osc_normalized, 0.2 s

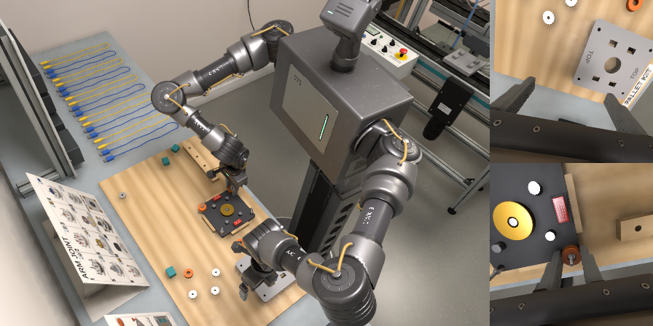R 281 -128 45, 1 0 -100, 14 -99 1, 28. L 408 260 156, 0 0 -100, -97 -24 0, 110. Base. Camera 715 571 1250, -35 -51 -79, -87 49 7

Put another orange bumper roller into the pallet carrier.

[0.000, 0.000, -0.016, 0.000, 0.000, 0.000, 0.99, 0.000, 0.000, 0.000, 0.000, 0.000, 0.000, -1.00, 0.000, 0.000, 0.000]
